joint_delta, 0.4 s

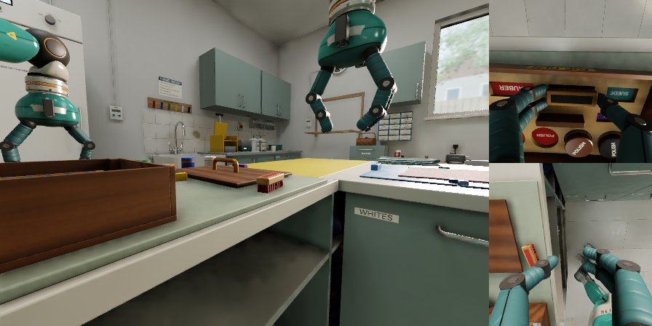R joints 127 80 -72 112 -68 98 24, 455 -211 987, 0 0 -100, -77 -64 0, 37, tips 0 -28 146, 12 26 146, -12 26 146. L joints 111 68 -68 69 -87 98 -27, 623 327 903, 0 1 -100, 59 -81 -1, 69, tips 0 45 145, 12 -41 146, -12 -41 146. Torso joints 361. Base. Camera 183 -13 947, 99 -14 -9, -14 -99 0

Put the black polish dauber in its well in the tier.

R500500500500500500500499t500500500i500499500m500500500 L498501500503500498501507t500504500i500496500m500496500 B500500500
